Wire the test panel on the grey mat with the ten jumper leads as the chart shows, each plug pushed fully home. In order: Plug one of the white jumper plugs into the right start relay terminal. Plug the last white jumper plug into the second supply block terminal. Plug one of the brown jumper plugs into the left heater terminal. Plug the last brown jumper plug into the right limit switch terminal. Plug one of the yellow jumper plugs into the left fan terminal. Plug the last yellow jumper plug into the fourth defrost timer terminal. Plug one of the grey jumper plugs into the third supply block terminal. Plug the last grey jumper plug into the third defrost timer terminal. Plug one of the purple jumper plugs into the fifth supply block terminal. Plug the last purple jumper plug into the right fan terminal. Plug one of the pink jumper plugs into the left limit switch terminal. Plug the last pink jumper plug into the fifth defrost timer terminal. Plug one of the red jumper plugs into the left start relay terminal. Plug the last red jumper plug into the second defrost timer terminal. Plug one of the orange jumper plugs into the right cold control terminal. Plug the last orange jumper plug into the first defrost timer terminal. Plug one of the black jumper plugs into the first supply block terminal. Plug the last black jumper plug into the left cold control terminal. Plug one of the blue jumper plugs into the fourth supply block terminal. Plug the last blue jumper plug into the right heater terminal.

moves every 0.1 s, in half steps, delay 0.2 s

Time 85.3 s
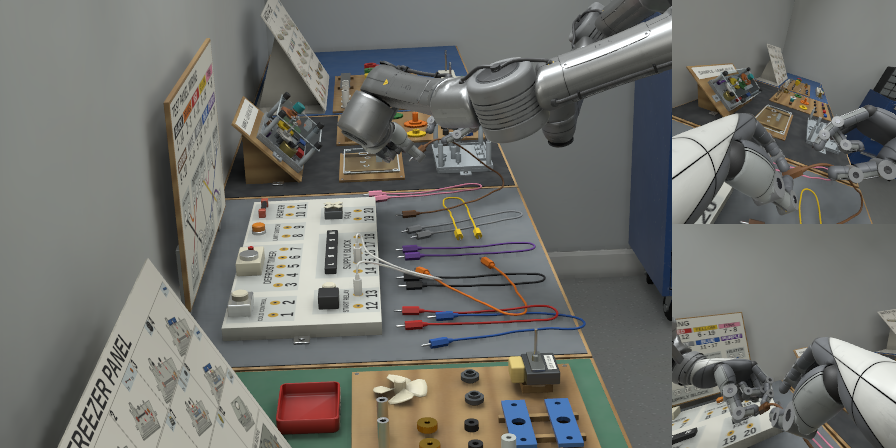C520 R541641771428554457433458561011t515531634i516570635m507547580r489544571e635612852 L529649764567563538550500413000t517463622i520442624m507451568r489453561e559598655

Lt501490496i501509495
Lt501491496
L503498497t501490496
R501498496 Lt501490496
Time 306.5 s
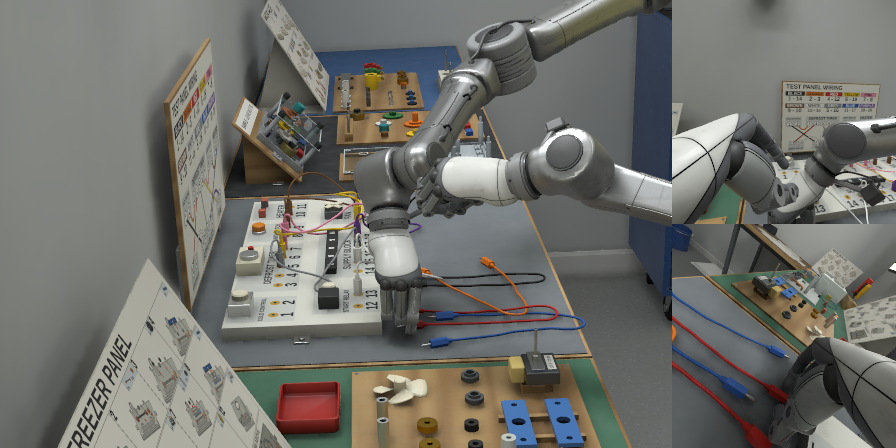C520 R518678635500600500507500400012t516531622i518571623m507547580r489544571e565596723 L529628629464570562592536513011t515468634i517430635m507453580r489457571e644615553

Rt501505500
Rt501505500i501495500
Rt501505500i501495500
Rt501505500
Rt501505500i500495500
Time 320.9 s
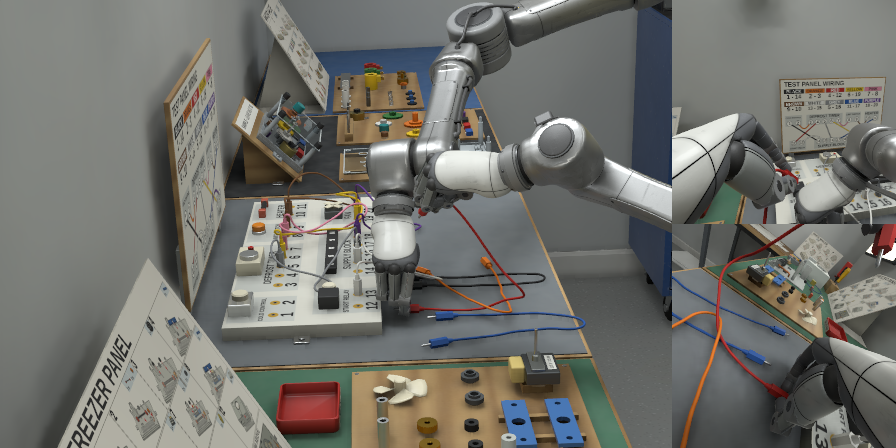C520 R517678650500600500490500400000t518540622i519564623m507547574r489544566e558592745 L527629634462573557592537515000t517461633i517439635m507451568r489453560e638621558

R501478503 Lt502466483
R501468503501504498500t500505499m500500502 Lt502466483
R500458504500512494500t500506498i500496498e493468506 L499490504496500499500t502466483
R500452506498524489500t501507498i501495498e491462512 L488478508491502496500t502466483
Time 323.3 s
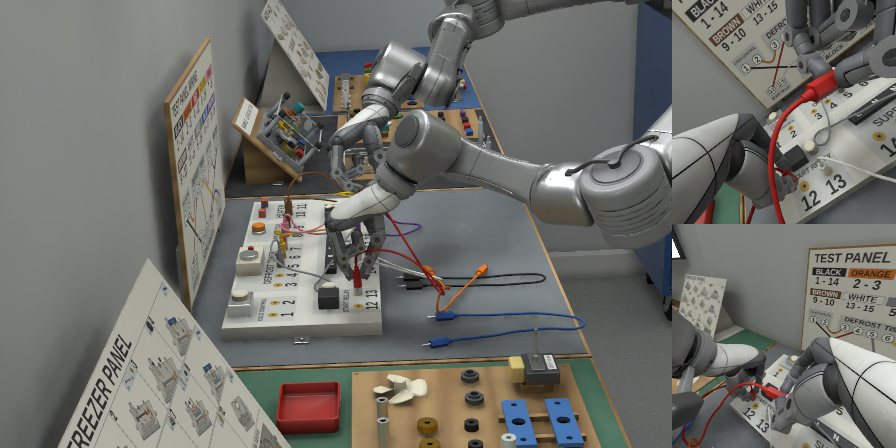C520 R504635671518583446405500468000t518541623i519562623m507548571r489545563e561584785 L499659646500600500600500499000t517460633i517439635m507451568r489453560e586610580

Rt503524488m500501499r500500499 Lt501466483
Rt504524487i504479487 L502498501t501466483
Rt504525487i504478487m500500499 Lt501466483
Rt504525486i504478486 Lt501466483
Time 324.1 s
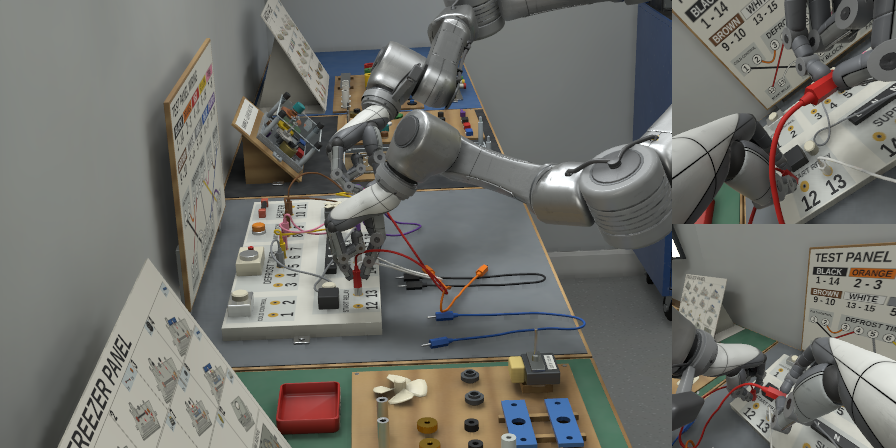C520 R504636670518583446405500468000t518541623i519562623m507548569r489546561e561585785 L499659646500600500600500499000t517460633i517439635m507451568r489453560e586610580

Rt504527485 L502518501504500506500t501466483
Rt504527485 L502520501504500506500t501466483
Rt504527485 L502514501t501466483
Rt504527485 L502510501t501466483
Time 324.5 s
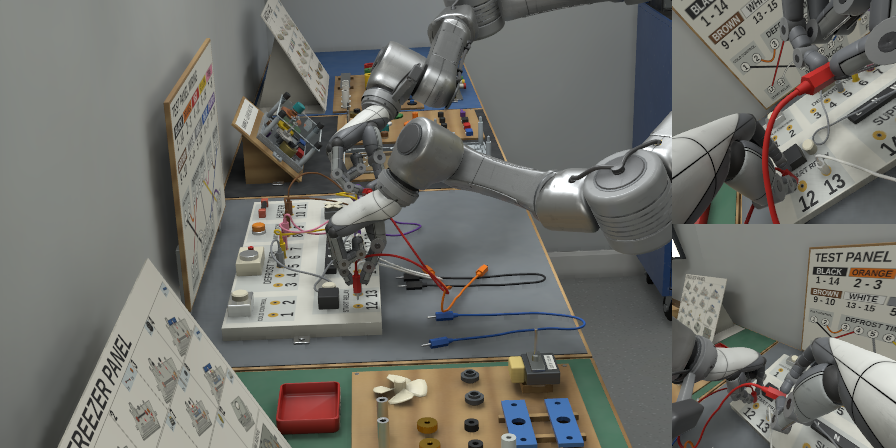C520 R504636670518583446405500468000t518541623i519562624m507548568r489547561e561585785 L499662646498600502600502499000t517460633i517439635m507451568r489453560e588612580

Rt504527485 L502508501t501466483
Rt504527485 L503506503t501466483
Rt504527485 L504506501t501466483
Rt504527485 L502504501t504465483
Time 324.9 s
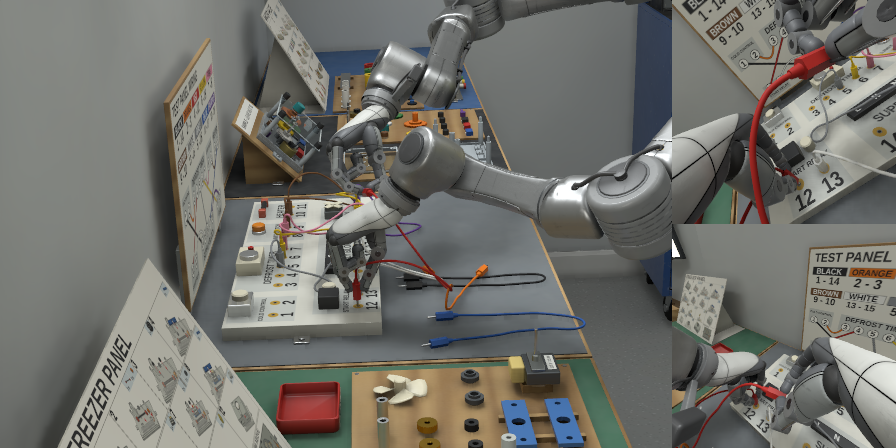C520 R504636670518583446405500468000t518541623i519562624m507548568r489547561e561585785 L499664646497600502600503499000t517460633i517439635m507451568r489453560e589614580

Rt504527485 Lt504465483
Rt504527485 L502502501t504465483
Rt504527485 Lt504465483
Rt504527485 Lt504465483
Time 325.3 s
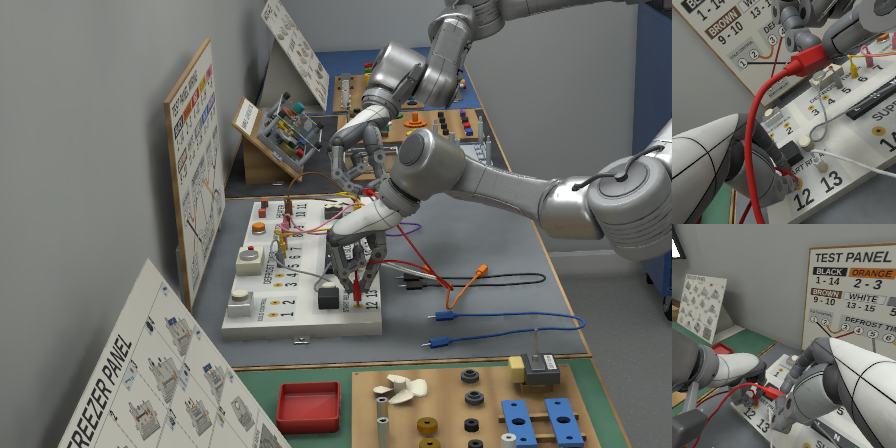C520 R504636670518583446405500468000t518541623i519562624m507548568r489547561e561585785 L499665646497600502600503499000t517460633i517439635m507451568r489453560e589615581

Rt504527485 L503506499501500503500t504465483
Rt504527485 L504512500503500503500t504465483
Rt504527485 L504516500t504465483
Rt504527485 L503514499t504465483
Rt504527485 L503516499t504465483
Rt504527485 L502520501500500500500t504465483
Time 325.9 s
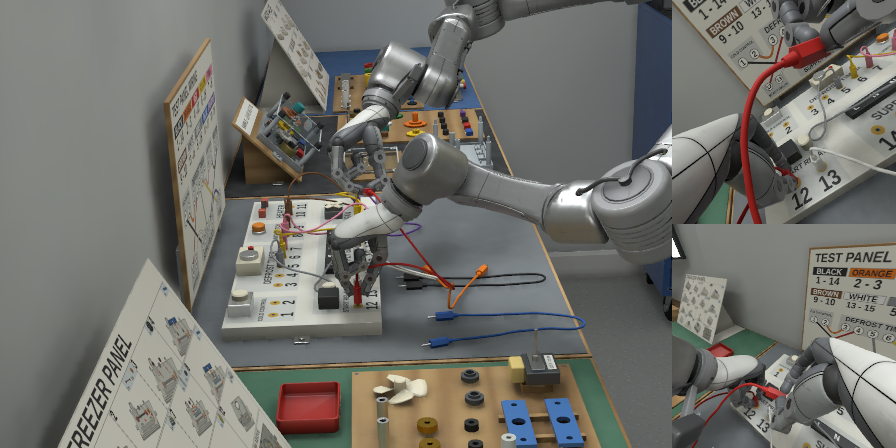C520 R504636670518583446405500468000t518541623i519562624m507548568r489547561e561585785 L499666646495600504600505499000t517460633i517439635m507451568r489453560e590616580

Rt504527485 Lt504465483
Rt504527485 Lt504465483
Rt504527485 L503510499t504464483
Rt504527485 Lt504464483
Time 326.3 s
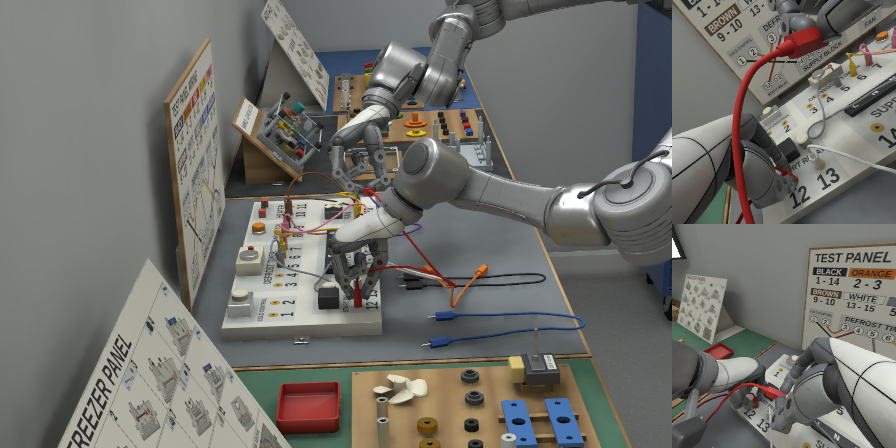C520 R504636670518583446405500468000t518541623i519562624m507548568r489547561e561585785 L499667646495600504600505499000t517460633i517439635m507451568r489453560e591617581

Rt504527485 Lt504465483
Rt504527485 Lt504464482
Rt504526486i505478487 Lt504465483
Rt504525486i505479487 L503506499t503472488i506529486m500501502r500501501
Rt503524487i504480488 L502500501t501489496i502511495m500502507r500502505
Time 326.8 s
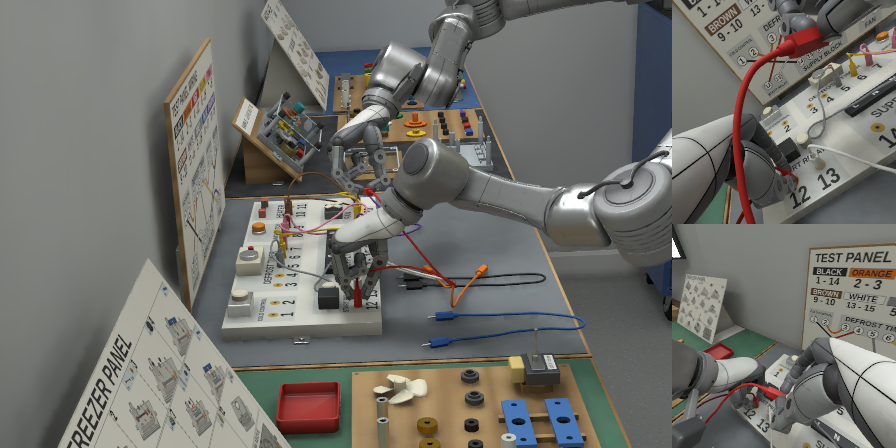C520 R504636670518583446405500468000t518541623i519562624m507548568r489547561e561585785 L499667646495600504600505499000t517460633i517439635m507451568r489453560e591617581

Rt503524487 L502498501t499505500i500495499m500501507r500503510
Rt503523488i504481489 Lt499508501i499491500m500501509r500502509
Rt503523488 L503494503t499508501i499491501
Rt503523488 L502490507e492492503
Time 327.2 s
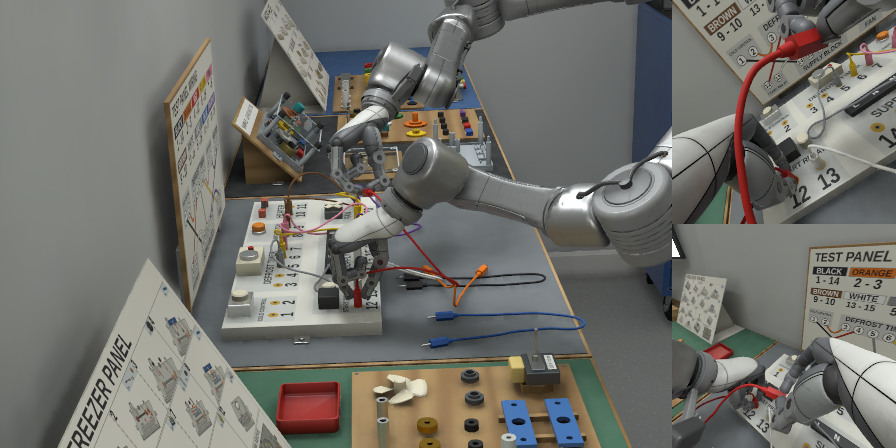C520 R504636670518583446405500468000t518542623i520562624m507548568r489547561e561585785 L499667646496600504600505499001t517462633i517437635m507453573r490456566e591617581

Rt504523488 L503482514t500501500i500499500m499500502e486490508
Rt504523488 L504472523e482492512
Rt504523488 L502458535e476490517
Rt504523488 L501444541e471484519
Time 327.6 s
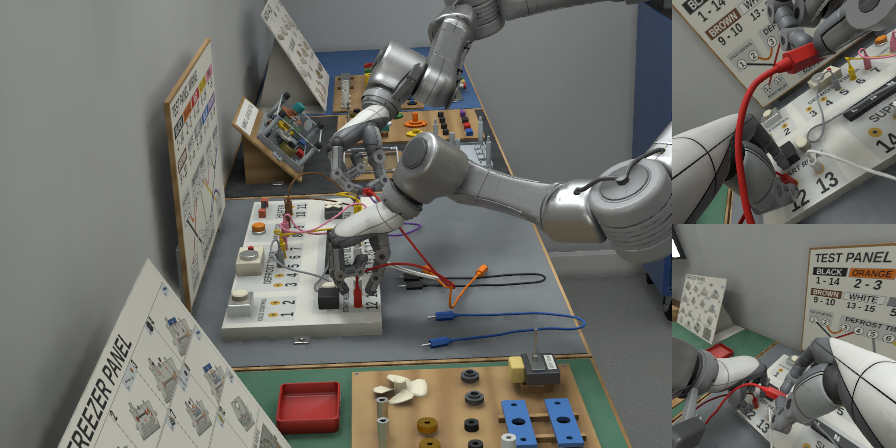C520 R504636670518583446405500468000t518541623i519562624m507548568r489547561e561585785 L499665648495600504600505499011t515469634i517430635m507453580r489457571e590615581

Rt504523488 L510442525505502504500e487484501
R504498501t504523488 L520448499512504509500
R509496493t504522488 L532452472523508513500
R518496481498500499500t504522488i504482490 L548450454531510519500
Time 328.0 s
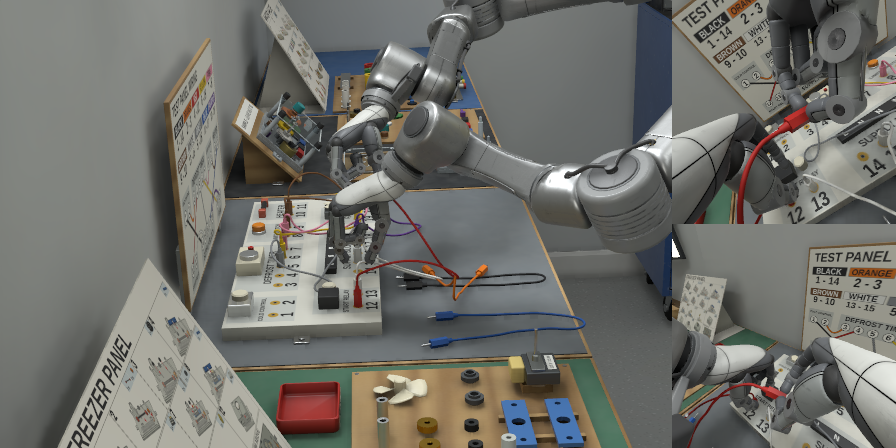C520 R504636671518582446405500468000t518541623i519562624m507548568r489547561e561585785 L500654654493600506600507498011t515469634i517430635m506453580r489457571e586613582

R530504467491498496500t504522488 L560450439539510521500
R538514457481496493500t504522488 L569454432543510521500
R547526445473494492500t504523488 L576460431546508520500
R555538435466494489500t503523488 L578464431546508520500
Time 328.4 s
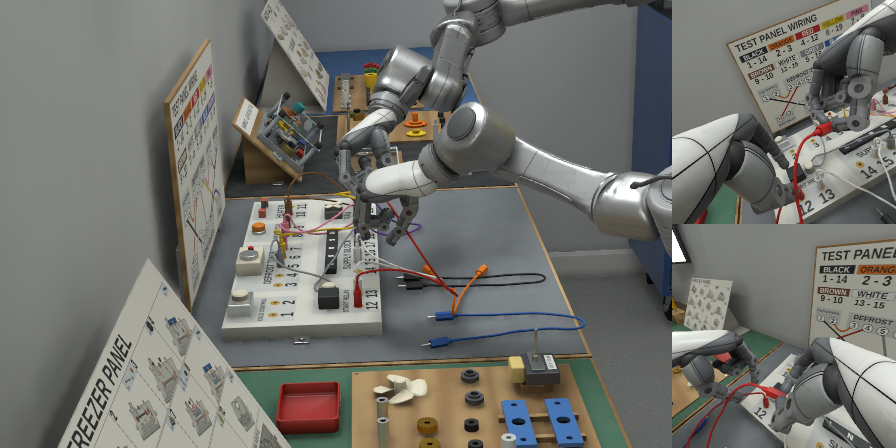C520 R509636665520580443406500467000t518541623i519562624m507548568r489547561e561588783 L510643644481593531597522495011t515469634i517430635m506453580r489457571e603612566

R559540430465494486500t503522488e530594467 L578474438545506517500
R556542433466494487500t503522488e530586460 L574486447543502512500
R545536444472494489500t503523488 L553504473533500508500
R533528459478496491500t503523488 L525522503522500504500
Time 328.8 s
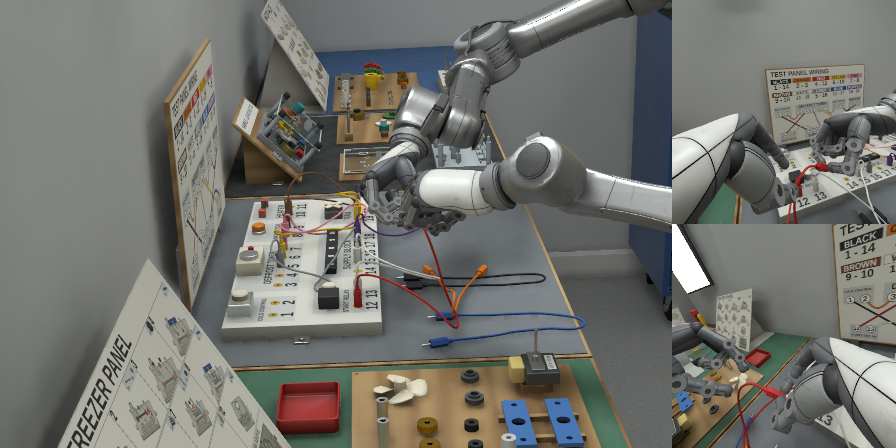C520 R520643650530562427407501462000t518541623i519562624m507548568r489547561e566605778 L526635631471575560593536500011t515469634i517430635m506453580r489457571e634610552

R516516480487498495500t503522488 L508522514512500502500
R506506496494500500500t503522488 L503510510
Rt503523488
Rt503523488
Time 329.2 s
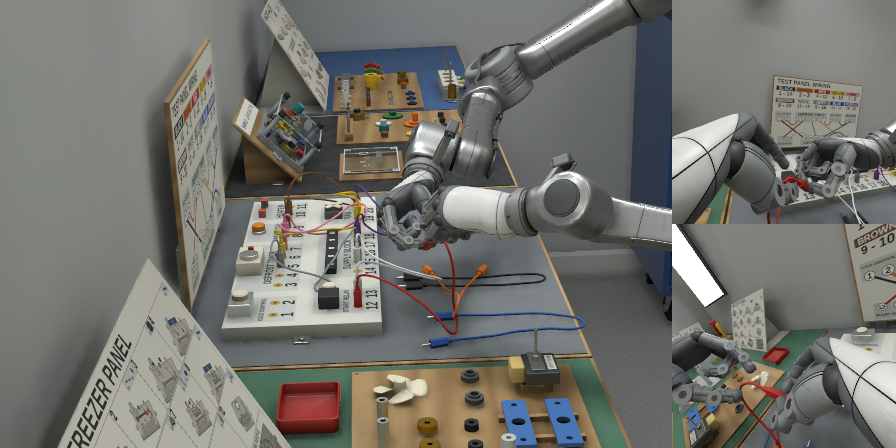C520 R526648642535550421408501460000t518541623i519562624m507548568r489547561e570617772 L531638631469565569592538506011t515469634i517430635m506453580r489457571e647617554

Rt503522488
Rt503522488
R499498502t503523488
Rt503523488
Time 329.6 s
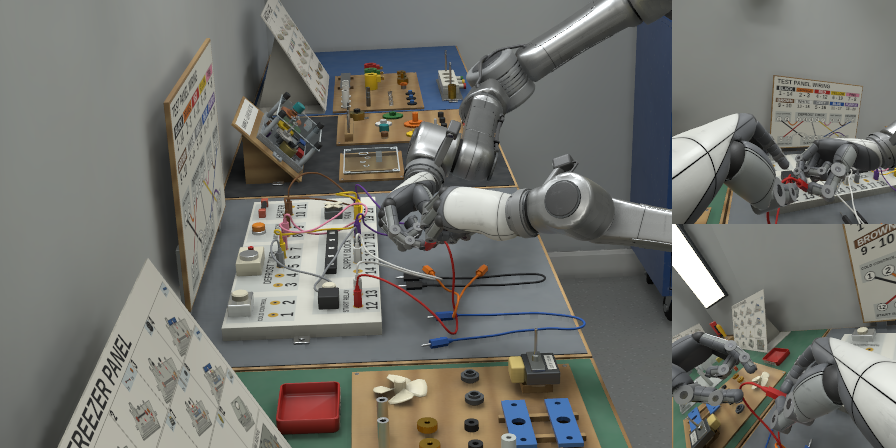C520 R526648642535550421408500460000t518541623i519562624m507548568r489547561e571618772 L531638631469565570592539506011t515469634i517430635m506453580r489457571e647618554

R501496503t503522488
Rt503522488
Rt503523488
Rt503523488
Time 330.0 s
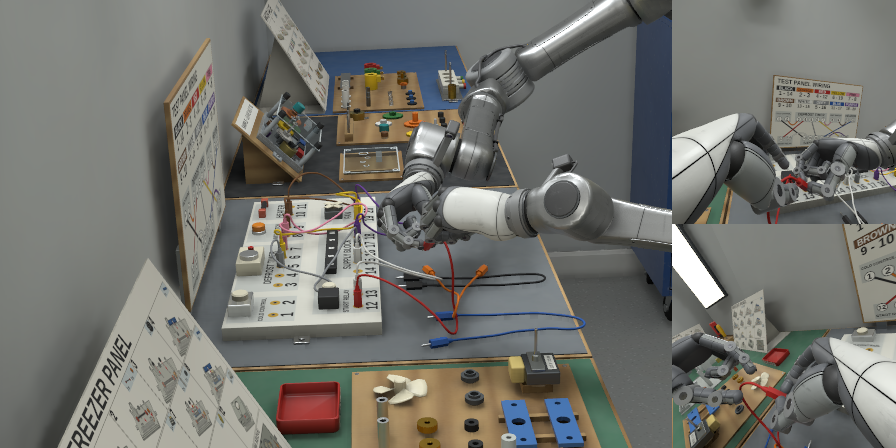C520 R526648642535550421408500460000t518541623i519562624m507548568r489547561e571618772 L531638631469565570592538506011t515469634i517430635m506453580r489457571e647618554

Rt503523488 L498502506498502499500
Rt503523488 L489508517495502496500
Rt503523488 L486516527494502493500
Rt503523488 L487520529
Rt503523488 L492520527
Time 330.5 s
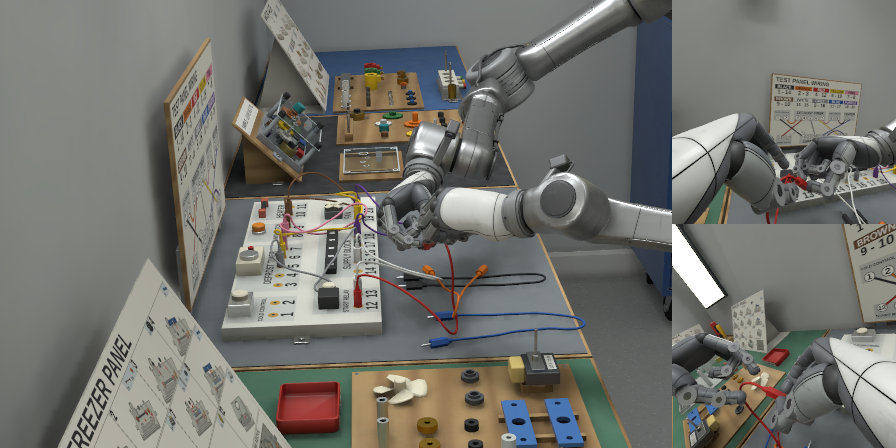C520 R526648642535550421408500460000t518542623i519562624m507548568r489547561e571617772 L530639632470566569593537504011t515469634i517430635m506453580r489457571e644618555

Rt503523488 L497516520
Rt503523488 L499508513
Rt503523488
Rt503523488
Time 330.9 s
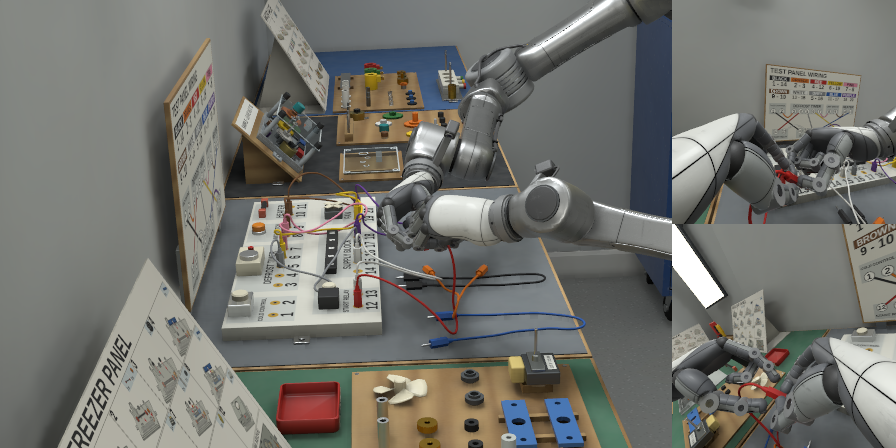C520 R526648642535550421408500460000t518542623i519562624m507548568r489547561e571617772 L527644637472568568593536503011t515469634i517430635m506453580r489457571e640622558

Rt503523488 L501498503
Rt503523488
Rt503523488 Lt500497500i499502500
Rt503523488 Lt501495500i500504500
Rt503523488 Li500504500
Rt503523488 Lt501496500i501505500
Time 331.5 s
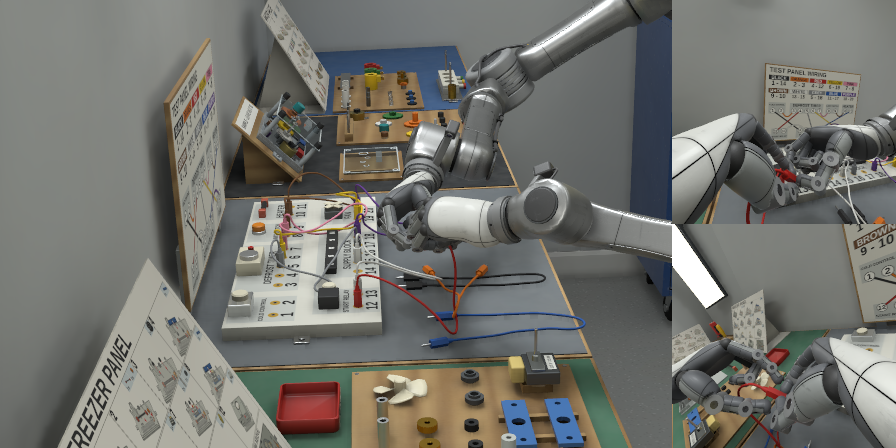C520 R526648642535550421408500460000t518542623i519562624m507548568r489547561e571617772 L527645638472568568593536503009t516467634i516431635m506453580r489457571e640623558

Rt503523488 Lt500496500i500505500
Rt503523488 Li500505500
Rt503523488 Lt500501500i500506500
Rt503523488 Lt501496499i501504499
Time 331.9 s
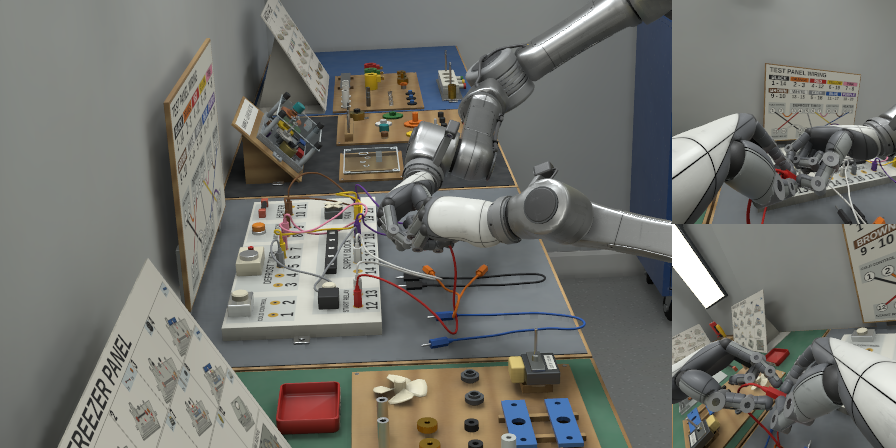C520 R526648642535550421408500460000t518542623i519562624m507548568r489547561e571617772 L527645638472568568593536503002t516463635i517436636m506453580r489457571e640623558

Rt503523488 Lt502481494i503519493m500500498r500500498
Rt503523488 Lt504467486i506531484m501500496r500500497
Rt503523488 Lt505462481i508536479r500500497
Rt503523488 Lt505462481m500500497r500500497
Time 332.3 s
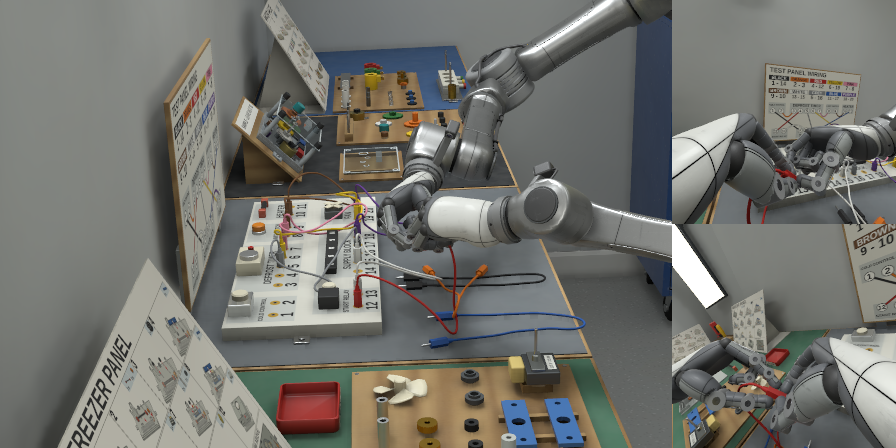C520 R526648642535550421408500460000t518542623i519562624m507548568r489547561e571618772 L527645638472568568593536503000t517462634i517439636m506453579r489457570e640623558

Rt503523488 Lt505463482m500500497r500500497
Rt503523488 Lt505463482m500500497r500500497
Rt503523488 Lt505462482i508536480m500500497r500500497
Rt503523488 Lt505462481m500500497r500499497
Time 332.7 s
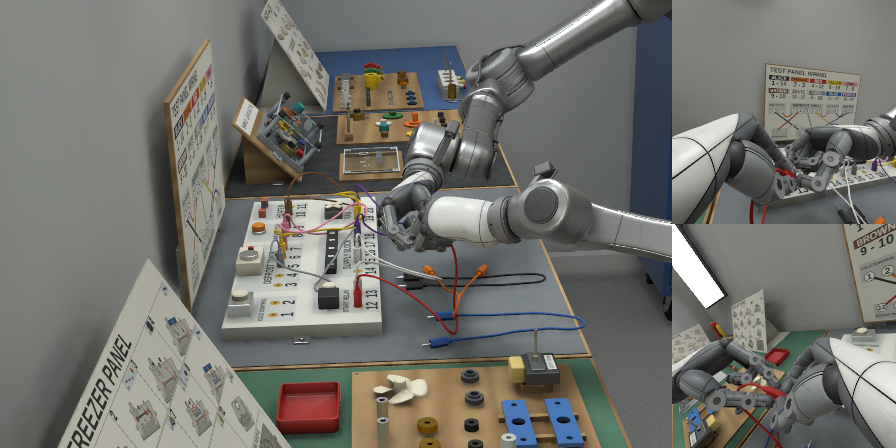C520 R526648642535550420408500460000t518541623i519562624m507548568r489547561e571618772 L527645638472568568593536503000t517461634i517439635m507453575r490457566e640623559

Rt503523488 Lt505462481m500500497r500499497
Rt502514494i502489495 Lt505462481m500500497
Rt500502499i500498499 Lt505462481m500500497r500499498
Rt500499500i500501500 Lt505462481m500500497
Lt505462481i508537479m500499498r499498499
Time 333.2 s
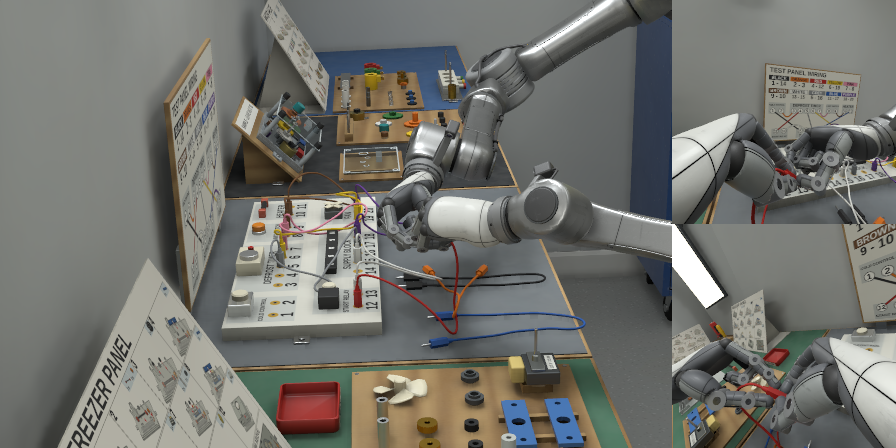C520 R526648642535550420408500460000t518541623i519562624m507548568r489547561e571618772 L527645638472568568593536503000t517461634i517439636m507453571r489456562e640623559

Rt500499500i500501500 Lt505462481m500499498
Rt500499500i500501500 Lt505462481
Rt499496500i499504500 Lt505462481
Rt499491499i499509499m500499505r500498504 Lt505462481
Ri499511499m500499506r500497507 Lt505462481
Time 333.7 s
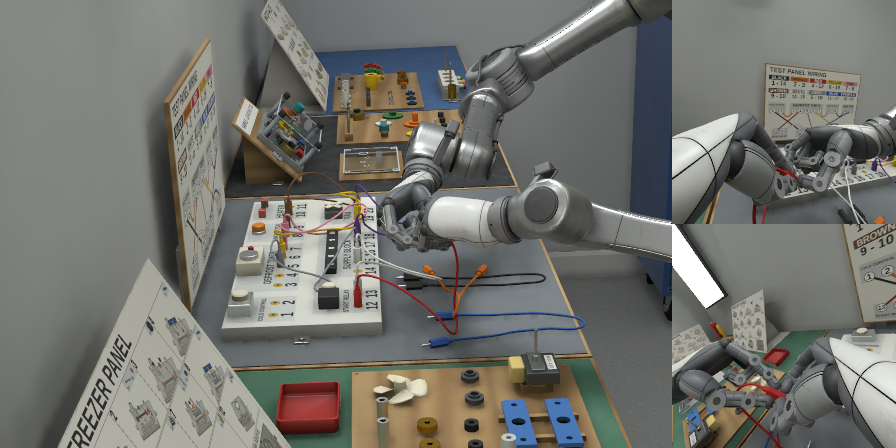C520 R526648642535550421408500460000t518539623i519563624m507548568r489547561e571617772 L527645638472568568593536503000t517460634i517439636m507451568r489453560e640623558

Ri499505500m499500506r500497507 Lt505462481
Ri500500501m499500506r500499506 Lt505462481
Ri500497501m500500506 Lt505462481
R500496504r500500502 Lt505462481
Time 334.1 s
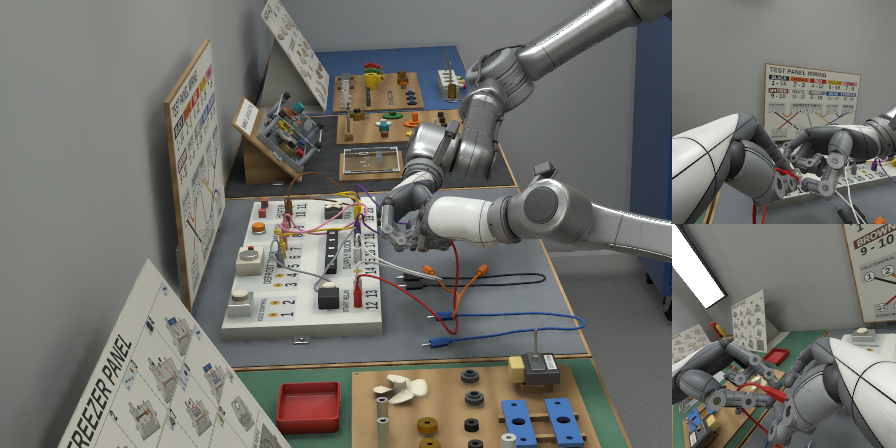C520 R526648642535550421408500460013t516531622i517574623m507547574r489544567e571617772 L527645638472568568593536503000t517460634i517439636m507451568r489453560e640623558

R498494512m500500502r500500501 L503496499t505462481
R493490525 L500488500497502501500t505462481
R485484546 L492476503494504500500t505462481
R482478557 L475466516488508498500t505462481
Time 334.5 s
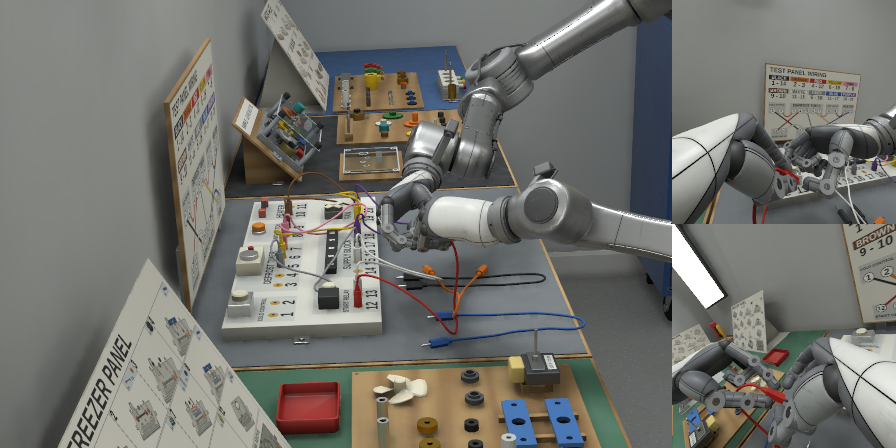C520 R525648643535550420408500460012t516531622i518571624m507547580r489543571e571617773 L527644638472568568593536503000t517460634i517439636m507451568r489453560e640623558

R487476557504500501500 L450466536480514497500t505462481
R493472553507500503500 L429472552474518496500t505462481
R500466551509500504500 L418480558470518495500t505462481
R508460552509498504500 L414486563466518493500t505462481
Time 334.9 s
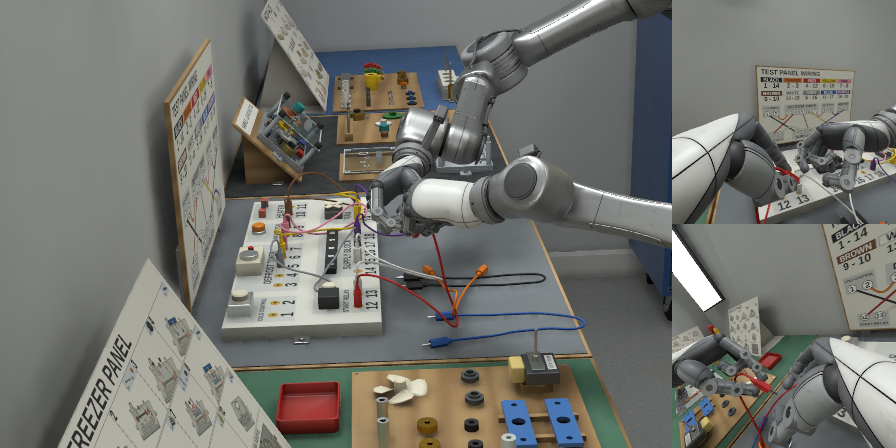C520 R522644653534551421408500460012t516531622i518571624m507547580r489544571e569610782 L521639641477574563594535494000t517460634i517439636m507451568r489453560e628614556

R514458553511498504500 L414492568466518493500t505462481e358428557
R518458554511498504500e497438546 L414498572465516495500t505462481e367438573
R520458553511498504500e500438545 L414504572465516495500t505462481
R523462552511500504500e504444545 L417510571465514495500t505462481
